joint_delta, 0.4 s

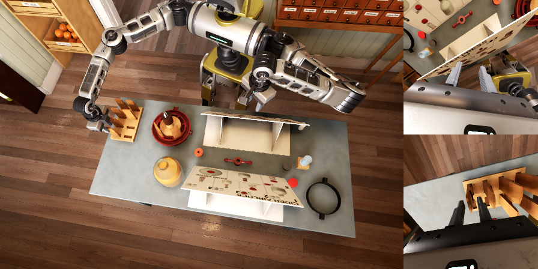R joints 90 35 -106 48 -79 79 -99, 584 -338 962, -1 0 -100, -93 -36 1, 29. L joints 108 65 -71 131 120 -111 51, 280 235 1182, 0 1 -100, -38 -93 -1, 40. Torso joints 478. Base. Camera 716 323 1922, -30 -24 -92, -50 86 -7

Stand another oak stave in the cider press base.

R486497500495497485499500 B500500500
